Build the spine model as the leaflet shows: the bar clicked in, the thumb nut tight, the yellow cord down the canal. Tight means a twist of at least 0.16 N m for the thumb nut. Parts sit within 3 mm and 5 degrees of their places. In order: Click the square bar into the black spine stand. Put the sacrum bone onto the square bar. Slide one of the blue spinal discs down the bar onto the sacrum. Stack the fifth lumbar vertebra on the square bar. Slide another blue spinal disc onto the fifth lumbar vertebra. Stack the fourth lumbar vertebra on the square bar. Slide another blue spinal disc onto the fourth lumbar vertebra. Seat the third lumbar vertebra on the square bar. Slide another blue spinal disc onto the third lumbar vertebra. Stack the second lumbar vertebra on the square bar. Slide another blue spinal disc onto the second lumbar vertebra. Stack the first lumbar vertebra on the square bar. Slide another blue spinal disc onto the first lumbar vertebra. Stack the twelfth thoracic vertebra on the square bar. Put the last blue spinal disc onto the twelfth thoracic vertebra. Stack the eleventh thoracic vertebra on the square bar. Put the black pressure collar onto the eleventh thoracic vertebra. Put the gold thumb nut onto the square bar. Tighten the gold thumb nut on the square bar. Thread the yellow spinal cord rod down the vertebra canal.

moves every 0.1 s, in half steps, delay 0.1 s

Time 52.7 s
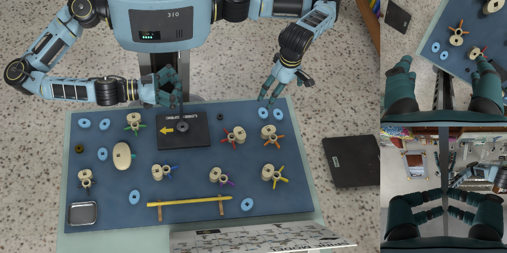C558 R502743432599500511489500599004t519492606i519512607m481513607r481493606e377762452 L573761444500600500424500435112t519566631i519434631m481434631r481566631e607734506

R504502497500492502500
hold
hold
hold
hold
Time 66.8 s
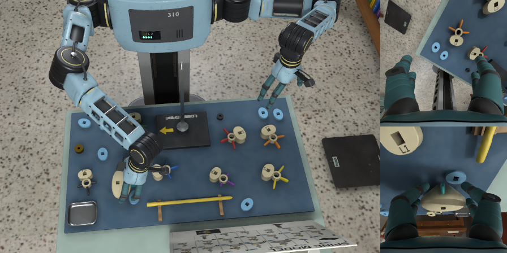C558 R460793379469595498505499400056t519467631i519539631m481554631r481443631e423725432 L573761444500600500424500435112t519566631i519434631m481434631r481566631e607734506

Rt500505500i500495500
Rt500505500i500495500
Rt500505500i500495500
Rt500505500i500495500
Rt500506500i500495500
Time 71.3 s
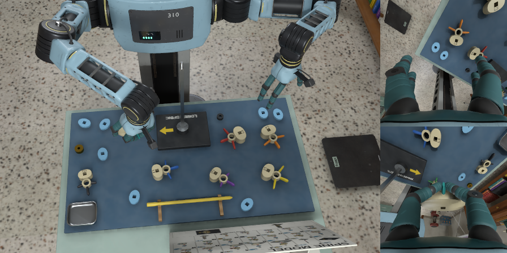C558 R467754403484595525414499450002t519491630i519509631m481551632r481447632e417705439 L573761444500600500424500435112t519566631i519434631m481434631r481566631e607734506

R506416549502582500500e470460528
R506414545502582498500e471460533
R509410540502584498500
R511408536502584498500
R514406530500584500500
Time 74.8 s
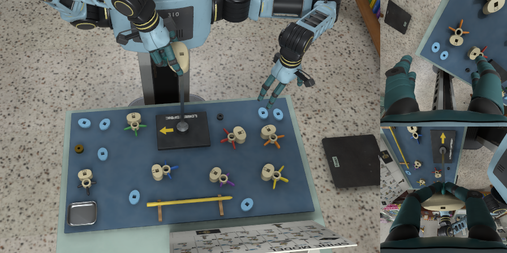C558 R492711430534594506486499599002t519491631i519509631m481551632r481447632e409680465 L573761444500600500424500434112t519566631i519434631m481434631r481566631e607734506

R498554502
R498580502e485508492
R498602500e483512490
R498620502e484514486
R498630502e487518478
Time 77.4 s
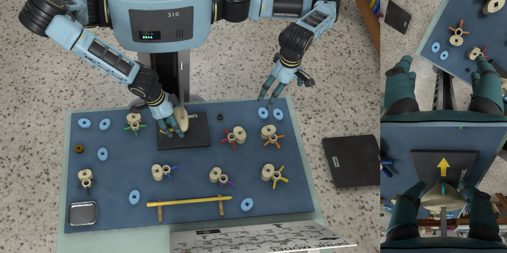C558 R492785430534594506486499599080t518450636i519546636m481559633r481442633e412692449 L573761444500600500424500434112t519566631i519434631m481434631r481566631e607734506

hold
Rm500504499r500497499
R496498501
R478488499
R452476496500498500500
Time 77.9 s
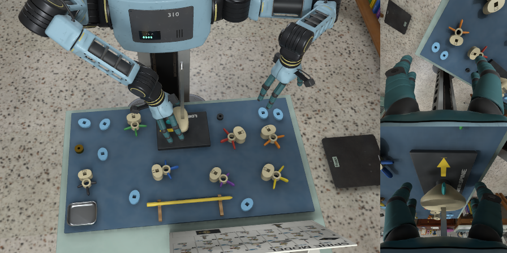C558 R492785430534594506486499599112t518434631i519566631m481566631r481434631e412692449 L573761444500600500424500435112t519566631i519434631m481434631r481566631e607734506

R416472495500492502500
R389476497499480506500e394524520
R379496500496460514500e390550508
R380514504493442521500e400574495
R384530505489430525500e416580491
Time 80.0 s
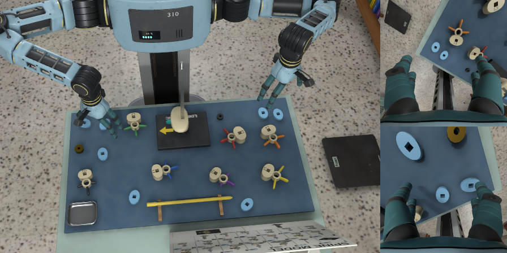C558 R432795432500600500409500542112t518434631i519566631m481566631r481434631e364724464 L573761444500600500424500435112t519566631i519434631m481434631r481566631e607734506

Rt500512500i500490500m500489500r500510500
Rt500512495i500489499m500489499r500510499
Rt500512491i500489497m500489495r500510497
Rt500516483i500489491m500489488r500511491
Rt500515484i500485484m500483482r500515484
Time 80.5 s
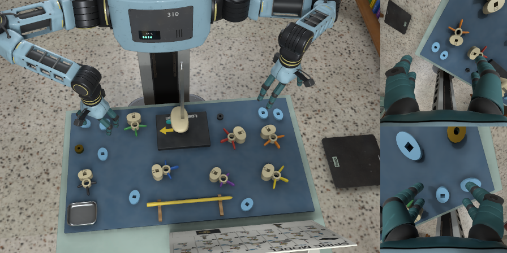C558 R432795432500600500409500542076t519456629i519548631m481547631r481452631e364724464 L573761444500600500424500435112t519566631i519434631m481434631r481566631e607734506

Rt500506493i500485483m500485484r500516483
Rt500504495i500488487m500494493
Rt500502498i500495494m500496495r500505494
Rt500502499i500500501m500499500r500499501
Rt500505498i500495499m500492496r500505499
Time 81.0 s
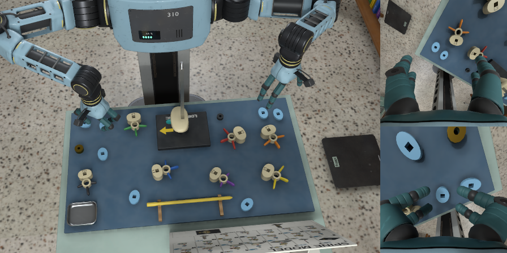C558 R432795432500600500409500542040t519472612i519528613m481529613r481472613e364724464 L573761444500600500424500435112t519566631i519434631m481434631r481566631e607734506

Rt500502500i500497499m500498500r500503499
Rt500504498i500492496m500494498r500508496
Rt500498501i500501499m500502500r500499499
R500508502
R500526500t500497501r500496500
R500540498
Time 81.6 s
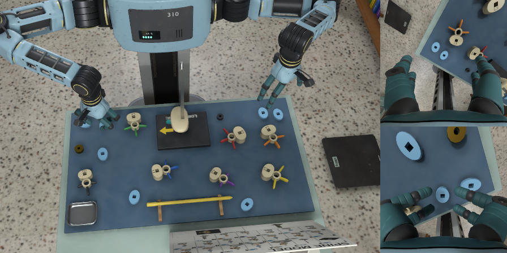C558 R432795432500600500409500542035t519474612i519525612m481526612r481475612e364724464 L573761444500600500424500435112t519566631i519434631m481434631r481566631e607734506

R501546496e504522486
R500544498i500501500e504524488
R500538500e503522490
R500528502
hold
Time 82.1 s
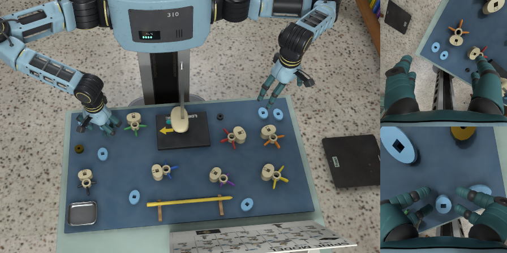C558 R432804432500600500409500542038t519473612i519527612m481527612r481473612e365728461 L573761444500600500424500435112t519566631i519434631m481434631r481566631e607734506

hold
hold
hold
Rt500509498i500491498m500491498r500510498
hold
Ri500491498m500491498
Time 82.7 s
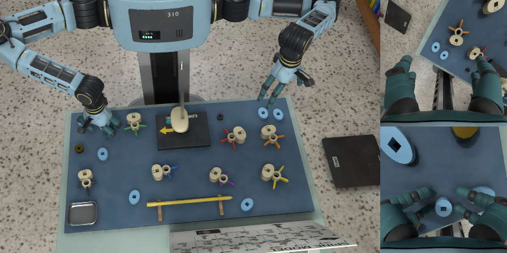C558 R432805432500600500409500542033t519476611i519525611m481525611r481476611e365729461 L573761444500600500424500435112t519566631i519434631m481434631r481566631e607734506

Rt500505498i500493498m500503500r500501498
Rt500501498i500498498m500496497r500504497
Rt500502498i500498497m500494496r500505496
Ri500499498
R498500502m500494498r500505498
hold
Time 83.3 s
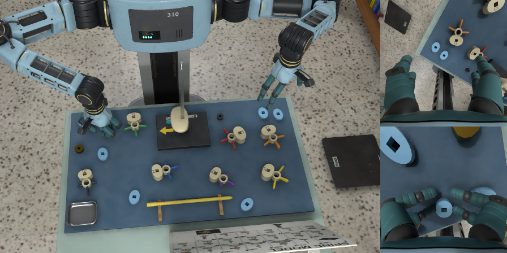C558 R433806432500600500409500542017t519484608i519517607m481522609r481479609e365729461 L573761444500600500424500435112t519566631i519434631m481434631r481566631e607734506

hold
R498498502
R498492502
R500484502
R500474502
R502460500
R504444501
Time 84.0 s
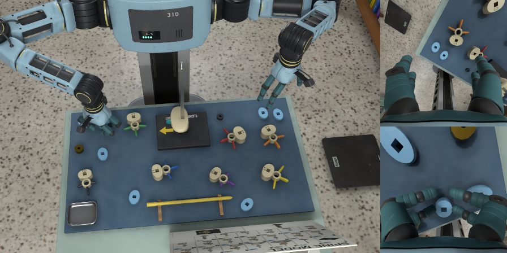C558 R432803432500600500409500543017t519484608i519517607m481522609r481479610e365728462 L573761444500600500424500435112t519566631i519434631m481434631r481566631e607734506

R512422502
R526398499500502500500
R545380498500504500500e531444478
R561370498502508500500e547430468
R571366497502510500500
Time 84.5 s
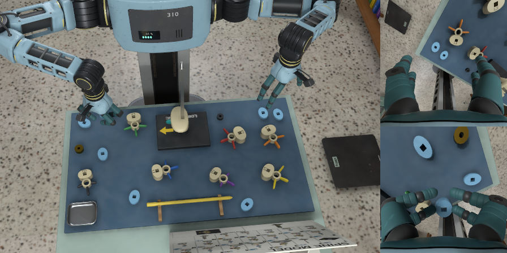C558 R437785431500600499410501544017t519484608i519517607m481522609r481479609e366723461 L573761444500600500424500434112t519566631i519434631m481434631r481566631e607734506

R575366498502510500500
R575364498500510500500
R575364498500510500500
R575364498500510500500e575428480
R577366498500510498500e581428485
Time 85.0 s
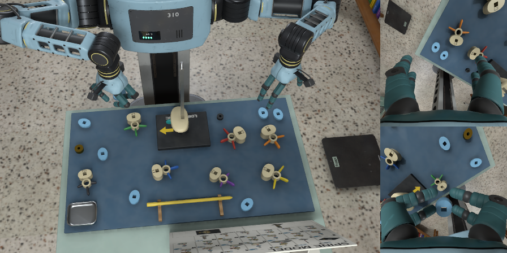C558 R452757430499600500413500550017t519484608i519517607m481522609r481479609e378708455 L573761444500600500424500435112t519566631i519434631m481434631r481566631e607735506

R577366500500510498500e584430491
R577366500500510498500e589436496
R575366500500512500500e595440500
R575366498500512500500e600444503
R581372497500512498500e610448507
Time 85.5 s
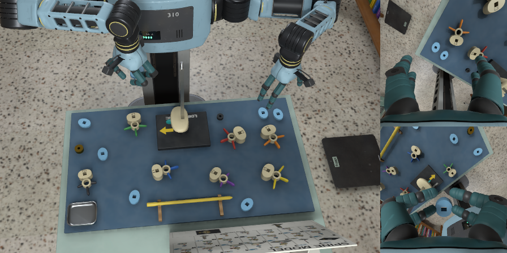C558 R466733429499600500417500556017t519484608i519517607m481522609r481479609e395694453 L573761444500600500424500435112t519566631i519434631m481434631r481566631e607734506

R589384498500510498500
R599412497500508498500
R609448496498508500500
R603486496
R583520497
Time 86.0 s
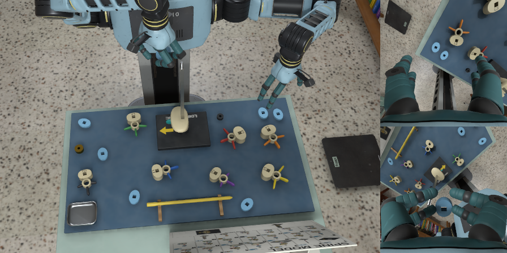C558 R485711428500600501421499561017t519484608i519517607m481522609r481479609e419686454 L573761444500600500424500435112t519566631i519434631m481434631r481566631e607734506

R553532497
R524526499
hold
hold
R500500502
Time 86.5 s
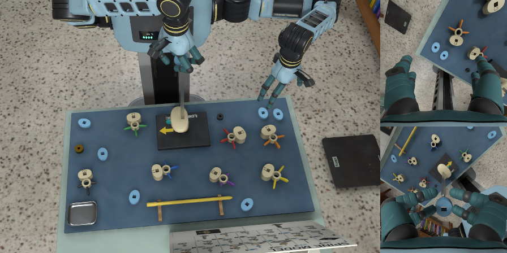C558 R496715427499600500422500562017t519484608i519517607m481522609r481479609e429687453 L573761444500600500424500435112t519566631i519434631m481434631r481566631e607734506

hold
hold
hold
hold
R496506501502498498500
R496512501
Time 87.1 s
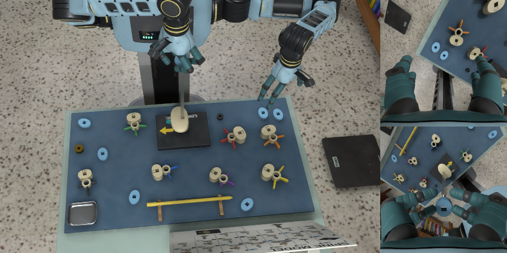C558 R496715427500600500422500562017t519484608i519517607m481522609r481479609e430687453 L573761444500600500424500434112t519566631i519434631m481434631r481566631e607734506

R496520499502496498500
R498524500500498498500
R498530502
R498532502
R497534504
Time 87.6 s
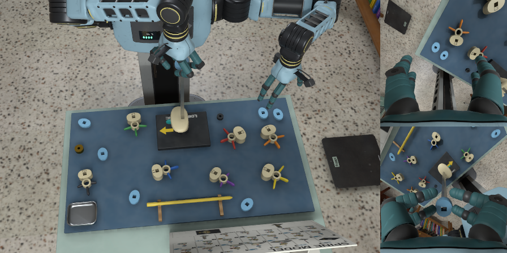C558 R496719427501600501421500561017t519484608i519517607m481522609r481479609e428689452 L573761444500600500424500435112t519566631i519434631m481434631r481566631e607734506

R496530501
R498520502
R496510501
hold
hold
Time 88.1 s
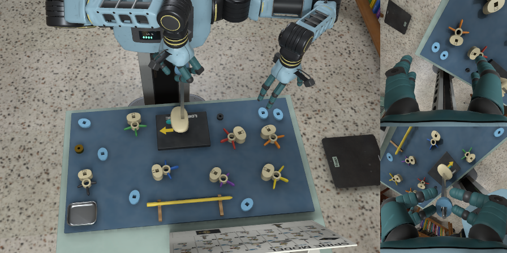C558 R496724427501600501421500561017t519484608i519517607m481522609r481479609e426690450 L573761444500600500424500435112t519566631i519434631m481434631r481566631e607734506

hold
Rt500499500
Rt500497501i500503501m500498499r500502499
Rt500493503i500507503m500502501r500497501
Rt500490504i500510504m500505502r500494502
Rm500505502r500494502
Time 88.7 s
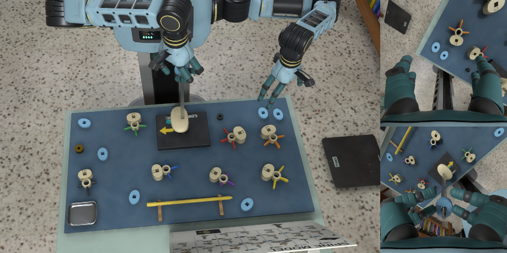C558 R496724427501600501421500561022t519481609i519519608m481522610r481479610e425690450 L573761444500600500424500434112t519566631i519434631m481434631r481566631e607734506

Rm500505502r500495502
Rm500503501
Rm500501500r500499500
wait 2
R498498502498500502500
R498498502489500509500
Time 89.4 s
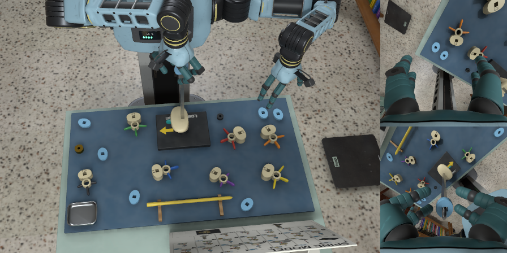C558 R496725427501600501421500561038t519473612i519527611m481527611r481473611e425690450 L573761444500600500424500435112t519566631i519434631m481434631r481566631e607734506

R498496502478500517500
R499494504462500527500e537468539
R499490504453502536500
R499490504446502541500
R499490504444502543500
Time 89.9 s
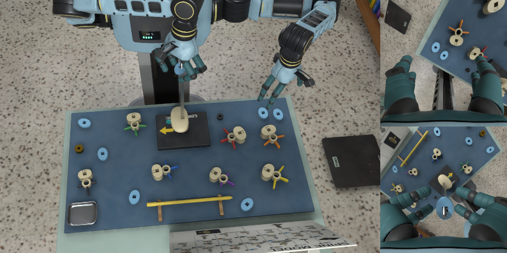C558 R496724426485597480421500561038t519473612i519527611m481527611r481473611e430686455 L573761444500600500424500435112t519566631i519434631m481434631r481566631e607734506

R499490504444502543500
R499490504444502543500
R499490506444502543500
R499490506444500543500
R499492506451500538500
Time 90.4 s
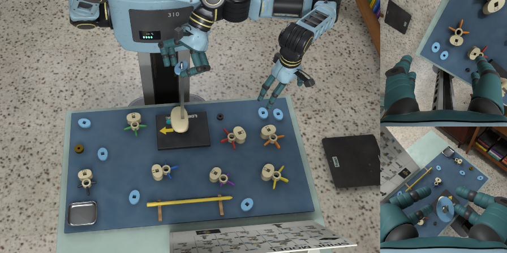C558 R496721426458573447422500563038t519473612i519527611m481527611r481473611e442681466 L573761444500600500424500434112t519566631i519434631m481434631r481566631e607734506

R499494504462500529500
R499496504477500519500
R498498502489500509500
hold
hold
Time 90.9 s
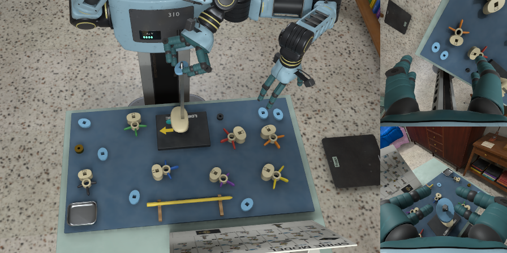C558 R496720426447553434422500563038t519473612i519527611m481527611r481473611e449681473 L573761444500600500424500434112t519566631i519434631m481434631r481566631e607734506

hold
hold
R497500504
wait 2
Rt500502498i500497498m500497498r500503498
hold
Rt500502498m500497498r500503498
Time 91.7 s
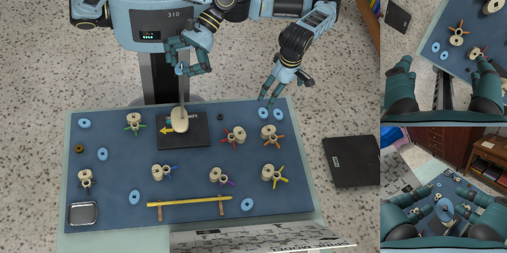C558 R496720426447553434422500562037t519473611i519526611m481527611r481473611e449681473 L573761444500600500424500434112t519566631i519434631m481434631r481566631e607734506

Rt500503499i500497499m500500499r500503499
Rt500504499i500496499m500501500r500504499
Rt500504500i500496500r500504500
Rt500500499i500498499m500497499r500502499
Rt500501499i500497498m500494498r500504498
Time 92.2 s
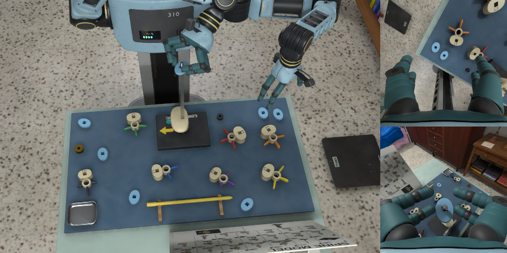C558 R496720426447553434422500562029t519477609i519522609m481526610r481477609e449681473 L573761444500600500424500435112t519566631i519434631m481434631r481566631e607734506

Rt500502497i500495496m500492496r500506496
hold
Rt500503499i500495498m500492496r500507497
Rr500507497
Rt500502499
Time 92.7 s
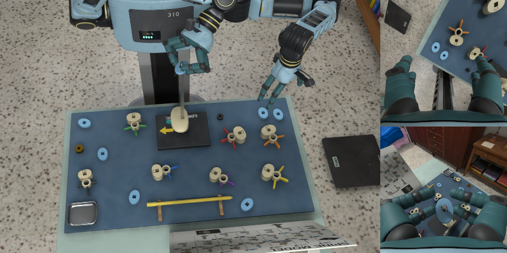C558 R496720426447553434422500562019t519481607i519516605m481524609r481479608e449681473 L573761444500600500424500435112t519566631i519434631m481434631r481566631e607734506

R497498504
Rt500498502i500506504m500496500r500501501
Ri500506504m500495500
Rm500494500
Rm500494499
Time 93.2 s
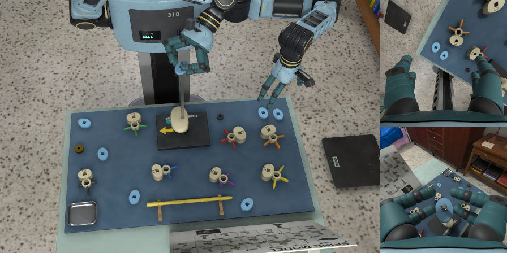C558 R496720426447553434422500562021t519480608i519518608m481524610r481478610e449681473 L573761444500600500424500435112t519566631i519434631m481434631r481566631e607734506

R498498502500494500500m500494498r500503499
R500498500500480500500m500493497
R502498498498462500500r500504498
R504498499498444498500
R504498499498434498500m500492496r500505497e416474497
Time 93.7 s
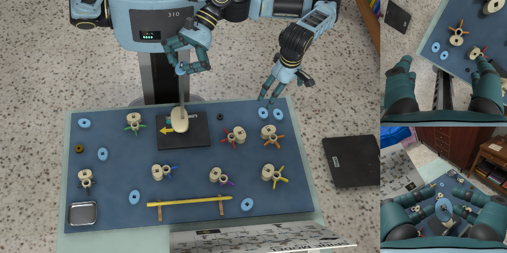C558 R496720426456552427415500552024t519480609i519520609m481523611r481478610e446679473 L573761444500600500424500435112t519566631i519434631m481434631r481566631e607734506

R506500499498428498500e404484477
R506500499498430498500m500492495r500506497e404498461
R506500501500440498500m500492495
R504506501500456498500r500507496
R502516502m500491495
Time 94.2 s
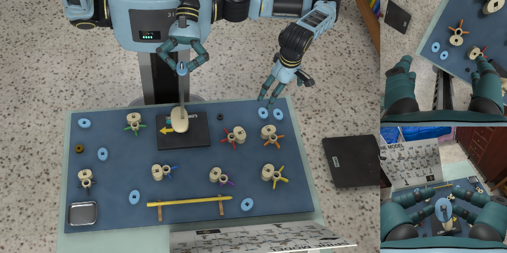C558 R499720425494552415400502508025t519480609i519520609m481521610r481477610e428676469 L573761444500600500424500435112t519566631i519434631m481434631r481566631e607734506

R499532504r500508496
R499546504m500491495r500508496
R502568502r500508496
R502590502500500500500
R501610504m500490494r500508496
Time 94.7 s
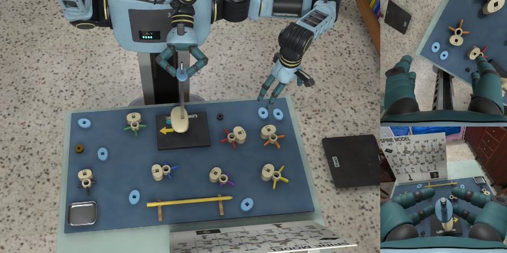C558 R499728425501552414400502500025t519480609i519520609m481522610r481478609e425678466 L573761444500600500424500435112t519566631i519434631m481434631r481566631e607734506

R501618504m500489494r500508496
R501624506r500509496
R501624506e563528482
R503624506m500488493e569532483
R503624506m500487493e573538483
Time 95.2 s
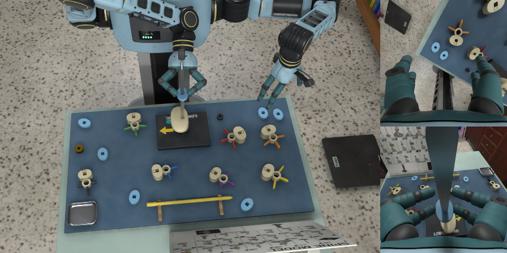C558 R499752426501551414400502500025t519480609i519520609m481523610r481479609e435682461 L573761444500600500424500435112t519566631i519434631m481434631r481566631e607734506

R503618506m500486492e573542483
R503610506e567548479
R503592506m500485492r500508496e552552473
R503568506m500485491e536548471
R503544506m500484491e522538475
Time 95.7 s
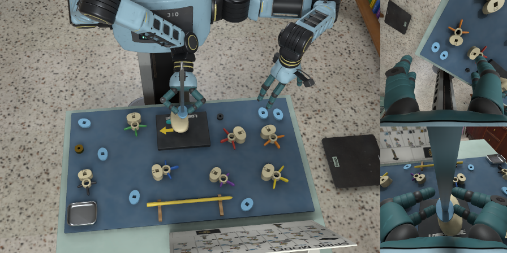C558 R500773426501552414400501500025t519480609i519520609m481523610r481480609e448690457 L573761444500600500424500435112t519566631i519434631m481434631r481566631e607734506

Rm500483490
hold
Rm500483489
Rm500482489
Rm500482488
Rt500495501i500505501m500486490r500503497 L498500502500502500500t500494500i500506500m500506500r500494500
Rt500492503i500508503m500489494r500499500 L483510494502512500500t500488500i500512500m500512500r500488500
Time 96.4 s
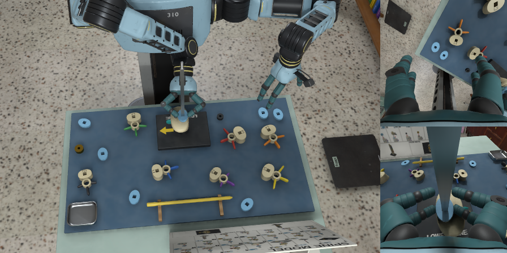C558 R500778426501552415400501500025t519480609i519520609m481523610r481480609e450695454 L573761444500600500424500435112t519566631i519434631m481434631r481566631e607734506

Rt500493503m500490495r500498501e500512488 L468522484502526500500t500488500i500512500m500512500r500488500
Rr500498502e496518481 L455530476504548503500t500489500i500511500m500511500r500489500
R505498507502502498500m500491496r500497502 L451534473505566505500t500489500i500511500m500511500r500489500
R505492521512502498500m500492497r500496502 L449534473507578505500t500489500i500511500m500511500r500489500
R505486539526502499500m500493497r500496501 L449534473510582503500t500489500i500511500m500511500r500489500
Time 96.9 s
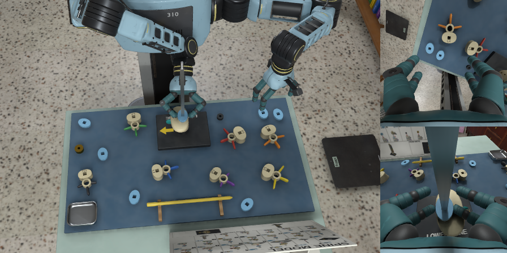C558 R500778426501552415400501499039t519472612i519528612m481523610r481477611e449696452 L566765441499600502412500453085t519550631i519449631m481449631r481551631e606735500

R502476563544502500500m500496498r500496501 L447534473510584503500t500495500i500511500m500511500r500489500
R494470578557500499500m500500499 L443534472510584501500t500496500i500504500m500504500r500496500
R480468572549500498500m500507502e448500481 L441534470508584499500t500496500i500504500m500504500r500496500e475504432
R463472554534500499500m500510504e436498481 L443534472508584499500i500504500m500504500r500496500
R422486526530502500500m500509504 L445534473506584499500t500488498i500518497m500518497r500482497
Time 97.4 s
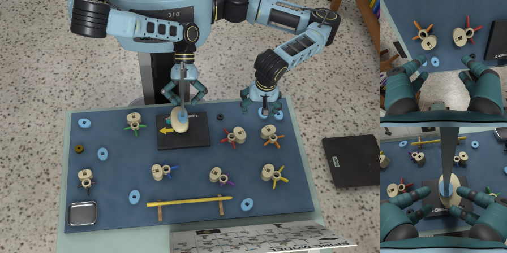C558 R500775438502573432400502500040t519472612i519528612m481519608r481472612e439695448 L556772435501599510400500510063t519539631i519460631m481460631r481540631e602737486

R385498501534504501500 L447534475508584497500t500496499i500507499m500507499r500493499e468502435
R373498471542506502500m500503501 L443534472507584495500t500501500i500498500m500498500r500502500
R384498446548506500500 L441534472507584495500
R415512410550506501500 L443534472505584495500
R444532376548508500500e414552491 L447534473505582495500t500502500r500503500e459480446
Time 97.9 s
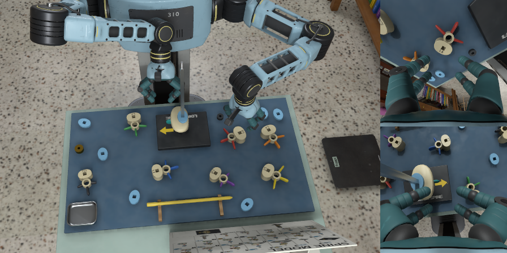C558 R483773439501586450400502501040t519472612i519528612m481527612r481472612e411698444 L546779429510599513420500560051t519534631i519467631m481467631r481533631e595738472

R459552351544508500500e445580476 L447536473503568494500i500499500m500499500
R467560342542508500500 L449534473503548496500
R467566340539508497500 L462524483500528498500
R469568340537508497500 L477512491
R470568343531508496500
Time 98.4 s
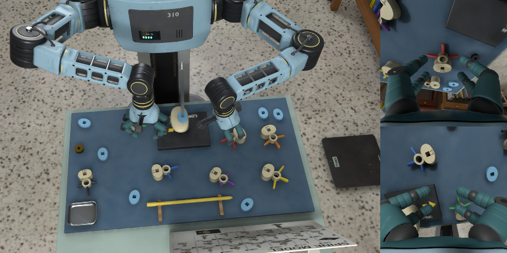C558 R472782411500599485400501507040t519472612i519528612m481528612r481472612e399714439 L535787423519598509458500591058t519537631i519463631m481463631r481537631e587737462

R475566351525506497500
R478556374514504498500
R484544405506504499500
R490526442500502500500
hold
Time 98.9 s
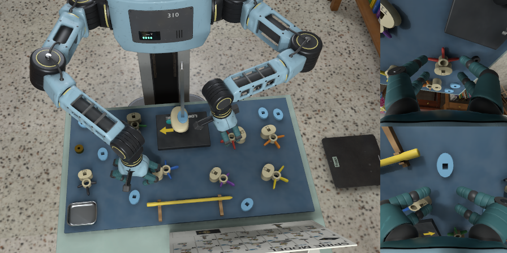C558 R466795382502600503401502511040t519472612i519528612m481528612r481472612e409728432 L534787422519598508460500592058t519537631i519463631m481463631r481537631e586737462

hold
hold
hold
hold
hold
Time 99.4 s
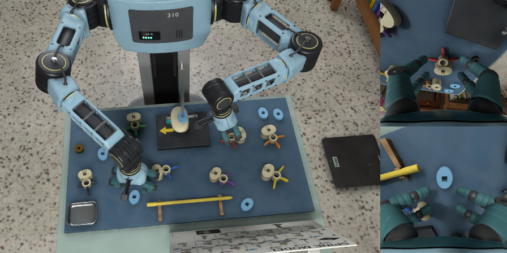C558 R466797379502600502401502512040t519472612i519528612m481528612r481472612e412729432 L534787423519598508460500592058t519537631i519463631m481463631r481537631e586737462

R500498502
R502498500 L500500502
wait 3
L500498502
hold
L500500502
L502514502
L504532503500498500500
